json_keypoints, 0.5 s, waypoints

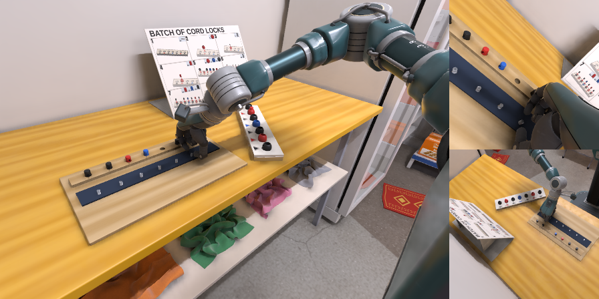R 559 -80 15, 0 0 -100, 100 0 0, 13, tips 17 25 107, 18 64 108, 6 44 75, -10 40 66, -21 39 60. Base. Camera 138 249 367, 57 -62 -53, -71 -70 4
{"arm": {"points": [558.9, -79.8, 135.1, 542.2, -80.2, 15.1, 575.5, -80.2, 15.0], "thumb": [16.9, 25.3, 106.6], "index": [17.6, 63.8, 107.9], "middle": [6.3, 43.5, 74.7], "ring": [-9.7, 40.2, 65.8], "little": [-21.1, 39.2, 59.5]}, "base": [0.0, 0.0, 0.000]}

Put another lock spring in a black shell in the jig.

{"arm": {"points": [559.2, -79.5, 132.5, 545.0, -79.8, 12.5, 573.5, -79.7, 12.5], "thumb": [17.4, 29.7, 106.2], "index": [17.3, 62.8, 107.8], "middle": [6.3, 43.5, 73.7], "ring": [-9.7, 40.3, 65.9], "little": [-21.1, 39.2, 60.4]}, "base": [0.9, 0.0, 0.000]}
